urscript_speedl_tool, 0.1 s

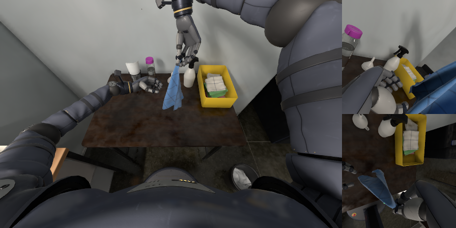R 32 263 404, -28 69 -67, 70 62 35, 0, tips 15 42 126, 22 51 126, 4 49 127, -13 47 121, -27 49 109. L -67 442 448, 92 25 -30, -31 0 -95, 34, tips 15 -23 124, 21 -71 125, 4 -71 125, -13 -72 121, -28 -73 109. Base. Head 0 57. Camera 1300, 0 84 54, 100 0 0

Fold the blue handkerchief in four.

speedl(in_tool([-0.002, -0.002, 0.003, 0.00, 0.00, 0.00]), a=5) # right
rq_move(255) # right
set_thumb([0.000, 0.000, 0.000]) # right
set_index([0.000, 0.000, 0.000]) # right
set_middle([0.000, 0.000, 0.000]) # right
set_ring([0.000, 0.000, 0.000]) # right
set_little([0.000, 0.000, 0.000]) # right
speedl(in_tool([0.000, 0.000, 0.000, 0.00, 0.00, 0.00]), a=5) # left
rq_move(166) # left
set_thumb([0.000, 0.000, 0.000]) # left
set_index([0.000, 0.000, 0.000]) # left
set_middle([0.000, 0.000, 0.000]) # left
set_ring([0.000, 0.000, 0.000]) # left
set_little([0.000, 0.000, 0.000]) # left
set_base([0.000, 0.000, 0.00])
set_head([0.00, 0.00])
